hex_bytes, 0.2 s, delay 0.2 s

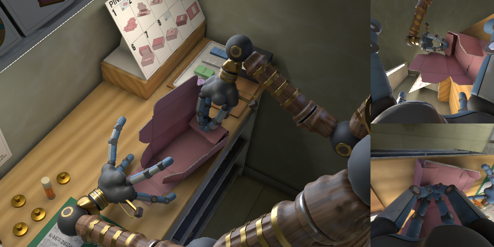R 111 1108 923, -28 91 -30, -91 -35 -22, 0, tips 0 -8 179, 10 1 179, 1 11 181, -9 2 180. L -62 1052 753, 71 -9 70, 54 70 -46, 195, tips 0 137 158, 138 0 162, 0 -137 162, -139 0 161. Base. Camera 1983, 3 77 64, 100 -4 0

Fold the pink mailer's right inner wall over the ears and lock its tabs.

800800800800800800FFF8008008008008008008008008008008008007F1817936800800800000800800800800800800800800800800800800800800800
